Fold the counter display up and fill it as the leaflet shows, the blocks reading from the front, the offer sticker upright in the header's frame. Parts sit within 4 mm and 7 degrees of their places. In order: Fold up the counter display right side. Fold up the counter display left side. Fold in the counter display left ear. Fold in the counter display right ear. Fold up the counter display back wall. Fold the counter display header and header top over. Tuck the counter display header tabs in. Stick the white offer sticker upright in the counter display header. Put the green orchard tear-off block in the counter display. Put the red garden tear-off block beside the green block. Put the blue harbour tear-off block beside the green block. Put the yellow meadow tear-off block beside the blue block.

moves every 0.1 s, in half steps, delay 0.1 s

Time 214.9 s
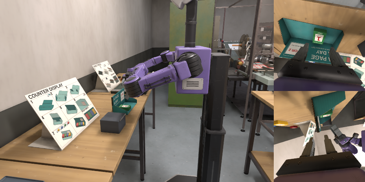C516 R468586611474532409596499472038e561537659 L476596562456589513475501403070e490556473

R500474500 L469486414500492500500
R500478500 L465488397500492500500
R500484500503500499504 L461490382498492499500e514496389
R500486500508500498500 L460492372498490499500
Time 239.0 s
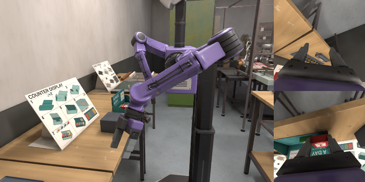C516 R484612546440578518472500404055e499500581 L474596393461589475556501417070e568505407

R500516500
R500516500
R500516500e492520504
R502514501
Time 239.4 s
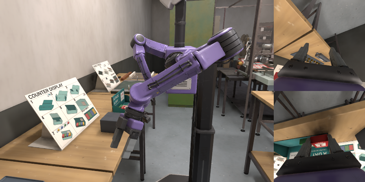C516 R484615546440578518472500404055e498503581 L474596394461589475556501417070e568505407

R502514501
R500514500e492518504
R500514500
R501514498
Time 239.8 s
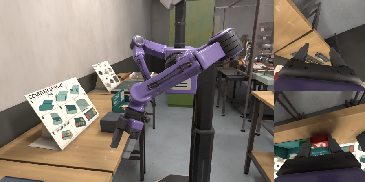C516 R484617546440578518472500404055e497506582 L474596394461589475556501417070e568505407

R500510500
hold
R500498500
hold
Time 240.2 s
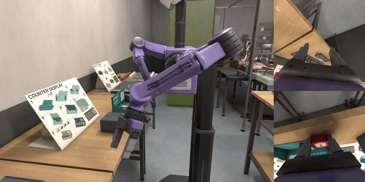C516 R484619546439578518472500404055e496508581 L474595394461589475556501417070e568505407

hold
hold
R502500501
hold
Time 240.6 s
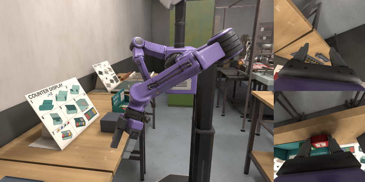C516 R484619546440578518472500404055e496508582 L474596394461589475556501417070e568505407

hold
R501498503
R502498504
hold
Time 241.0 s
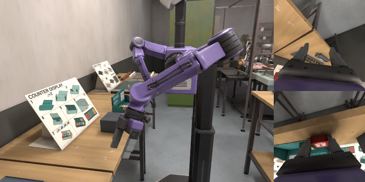C516 R484619546440578518472500404055e496508582 L474596394461589475556501417070e568505407

R501500503500500500515
R499500502500500500513
hold
R500500500
